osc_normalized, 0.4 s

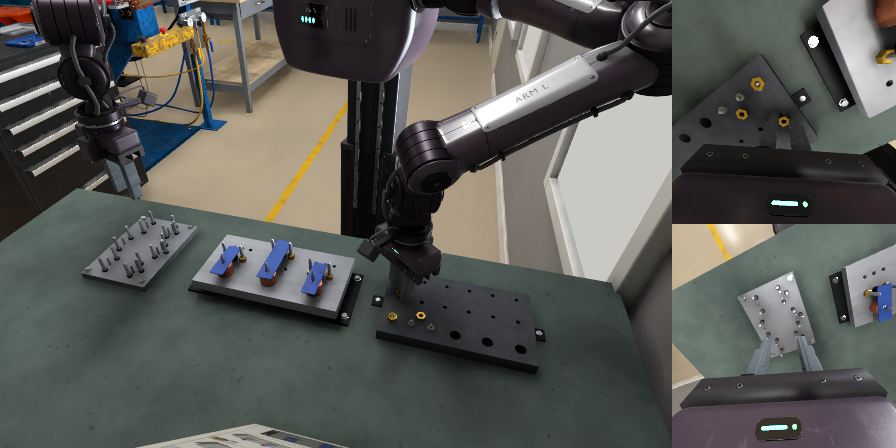R 453 -251 161, 0 0 -100, 7 100 0, 38. L 334 252 34, 0 0 -100, -44 -90 0, 16. Base. Camera 824 395 571, -69 -38 -61, -49 87 0

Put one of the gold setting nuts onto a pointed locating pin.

[0.000, 0.000, 0.000, 0.000, 0.000, 0.000, 0.31, -0.001, 0.001, 0.057, 0.000, 0.000, 0.000, 0.79, 0.000, 0.000, 0.000]
